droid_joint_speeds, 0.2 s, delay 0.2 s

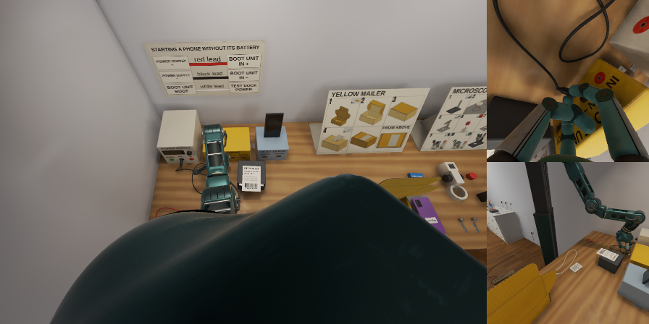R joints 33 27 61 3 -110 8, 458 -245 47, 23 -20 -95, 73 -61 31, 19, tips 0 29 104, 10 6 150, -11 6 151. Torso joints 745. Base. Head -42 62. Camera 77 -43 861, 35 -31 -88, -67 -74 0

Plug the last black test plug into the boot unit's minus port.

[0.01, 0.06, -0.12, -0.01, 0.06, -0.02, 0.97, 0.000, 0.000, 0.000, 0.000, 0.000, 0.000, 0.000, 0.000, 0.000, 0.000, 0.000, 0.000, 0.00, 0.00, 0.00]
